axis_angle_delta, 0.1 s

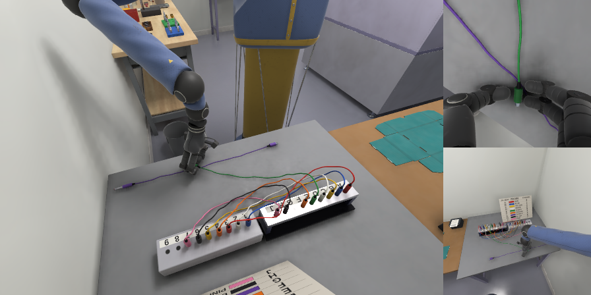R 688 -274 5, 16 -12 -98, 96 -21 18, 24, tips 0 -23 157, 15 23 160, -15 23 160. Base. Camera 1154 -40 652, -66 -17 -73, -19 98 -5

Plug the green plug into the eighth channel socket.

position: 0.0 0.0 -0.2; rotation: -0.22 -0.94 -0.26 0.5; gripper: 1.5; thumb: 0.0 0.4 0.1; index: 0.0 -0.4 0.0; middle: 0.0 -0.4 0.0
